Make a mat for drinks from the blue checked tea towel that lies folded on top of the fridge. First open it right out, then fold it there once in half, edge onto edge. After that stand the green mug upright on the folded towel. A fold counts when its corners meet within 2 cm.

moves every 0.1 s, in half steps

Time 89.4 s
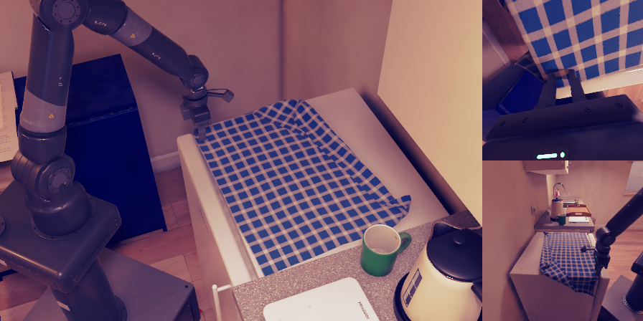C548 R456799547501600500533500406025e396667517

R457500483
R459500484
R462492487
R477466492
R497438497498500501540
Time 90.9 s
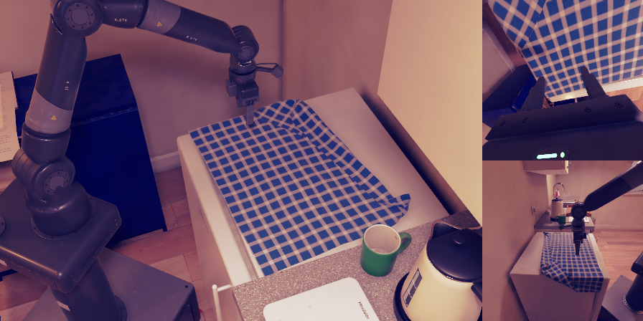C548 R494774541500600500533500406066e405670516

R603506504
R590506503
R572506502
R555504502
R529502501
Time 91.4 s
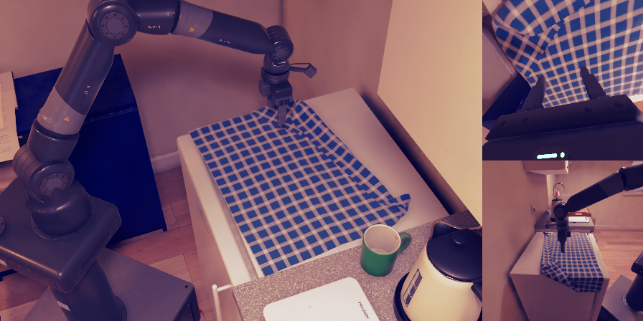C548 R513775542500600500533500406066e421680521

hold
R501498502
hold
R500500500
hold
R508504493500500500524
R526512474
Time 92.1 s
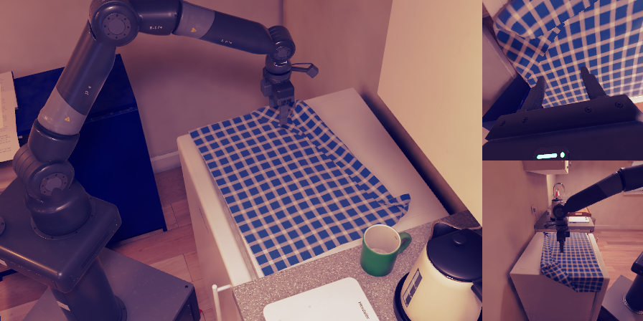C548 R513775542500600500533500406066e422681522

R550526452500498500500
R568538432500496500500
R577544424500496500500
R580544421500496500500
R571546431
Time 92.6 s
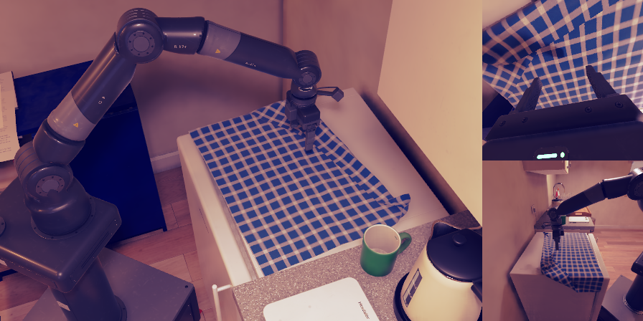C548 R531785525500600500536500407089e437691517

R551550450499498498500
R531552470501498497500
R514550486
R504540494
R499522503
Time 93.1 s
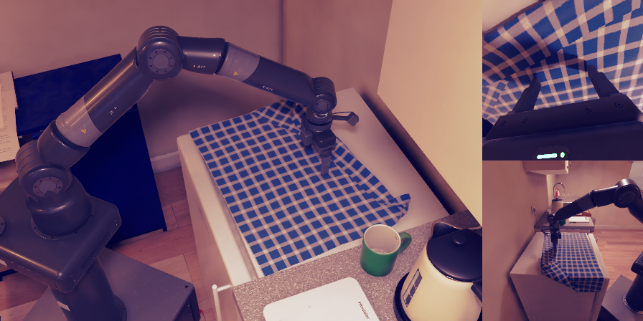C548 R538797517500600500537500407090e446700514

hold
hold
hold
hold
R498502501
R498504501499498503500
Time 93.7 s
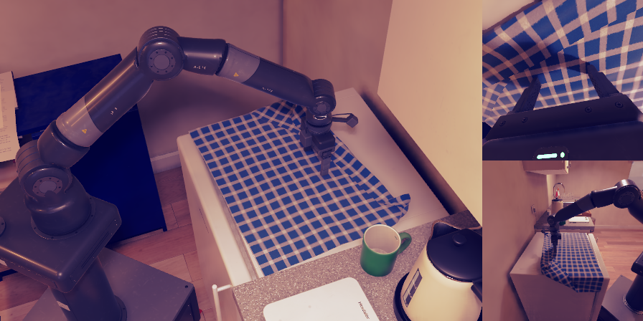C548 R538798517501600500537500407090e446700514

R498504501
R500504500500500500500
R500504500
R500504500
R500500500
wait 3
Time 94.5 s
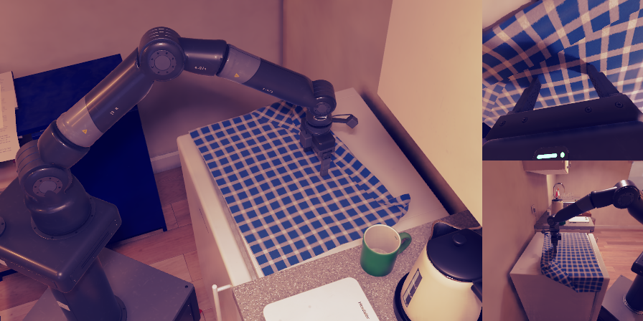C548 R538799517500600500538500407090e446700514

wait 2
R499498498
R502498499
R517498506
R534500514
R542500518500502500500
R544500519
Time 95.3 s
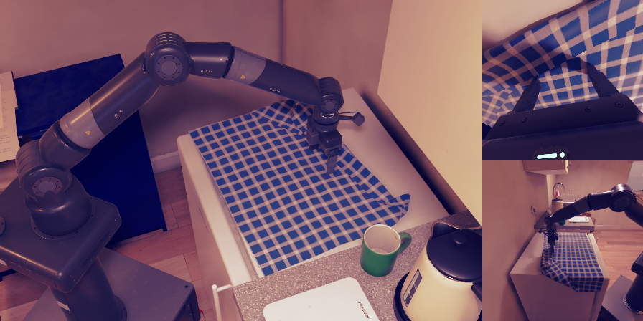C548 R544799520500600500537500407090e450706515

R543500517
R543502517
R544500519500502500500
R544500519501504497500
R544500519501508493500
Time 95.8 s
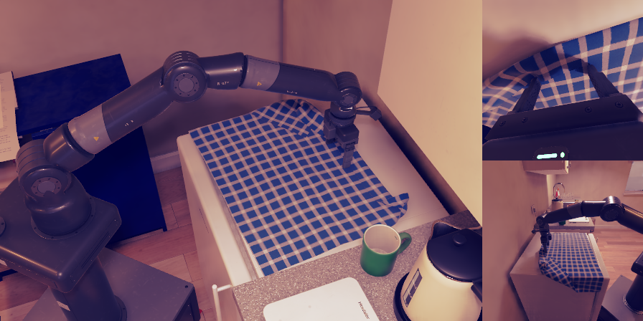C548 R555799524500600500536500407090e457719514

R546498518504512488500
R547498520505512485500
R549496519506512483500
R549496521505510481500
R549496519506508478500
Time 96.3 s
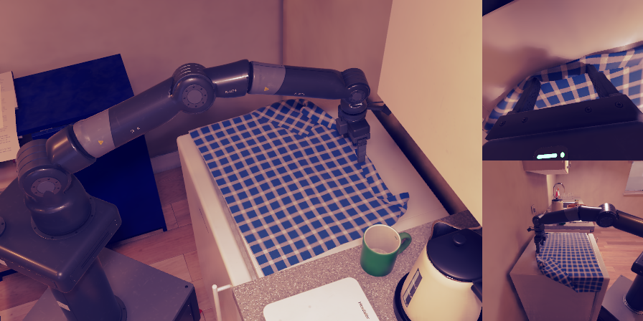C548 R567798529513599503526500403090e461727514

R549496521507506475500
R549496521507504474500
R548496522505502474500
R542490518506500476500
R528470510504500483500
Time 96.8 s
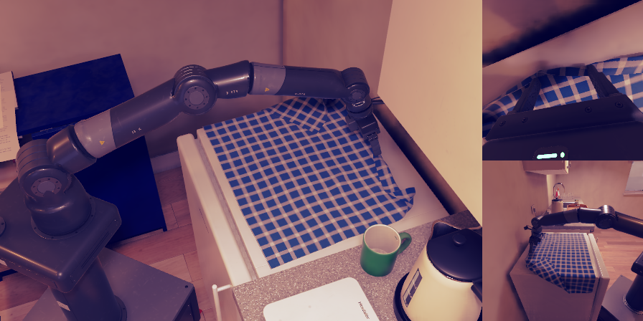C548 R579797534532594507523499403090e461729515

R509446505503500492490
R478434504499498503490
R448432504496496510476
R416440506494494522500
R397450507492492529500
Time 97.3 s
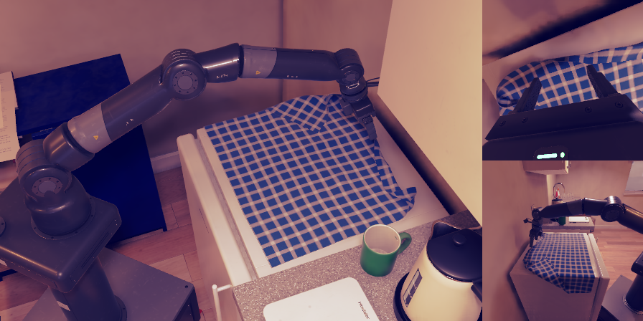C548 R571782536530595507525499403083e455716517

R393458508491492532500
R397462507490492530500
R410468506491494527500
R423472503493494525500
R441478502495496519500
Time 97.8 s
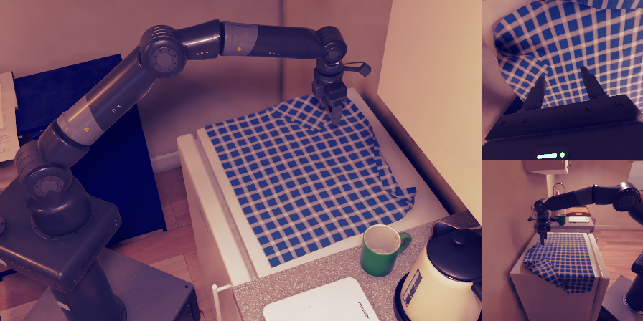C548 R547772538507600502532499405066e445702519

R455482501497498514500
R473492502497498510500
hold
hold
hold
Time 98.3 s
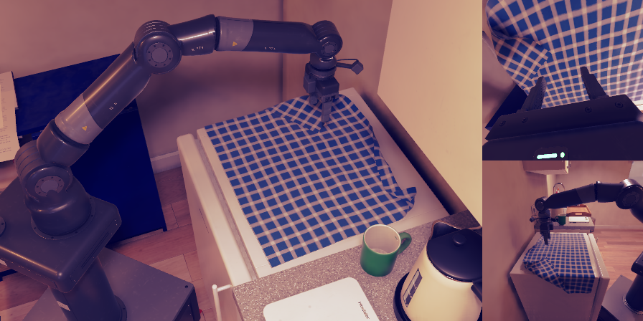C548 R541770538500600500533500406066e443700520

hold
hold
R499508509500480500505
R499518518500458500500
R497528525500438500500
R497532529502424499500
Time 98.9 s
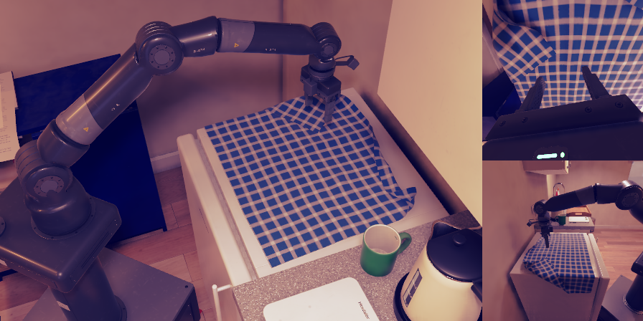C548 R541774541500600499556500417071e444701520

R496536534502416499497
R494536535500414500500
R494538535500414500500e507516508
R494538535501414502500
R496538534501418502500
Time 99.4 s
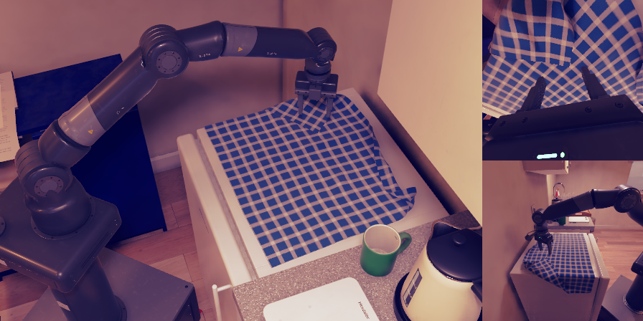C548 R539784551500600500599500488068e446704521

R499536529500426500500
R498542522502444499500
R497544514502464499500
R498546505500482500500
R499540503
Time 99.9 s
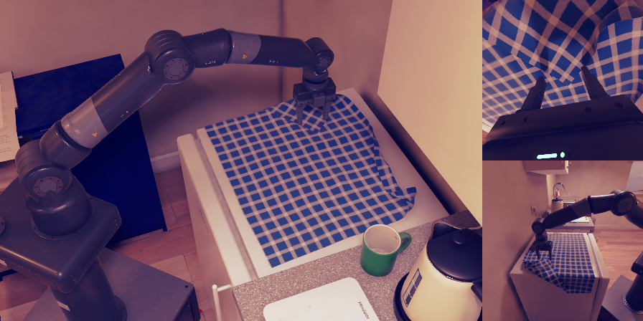C548 R539796555500600500597500525068e449708521

R500524500
R500508500
hold
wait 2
R500500500
R500502500
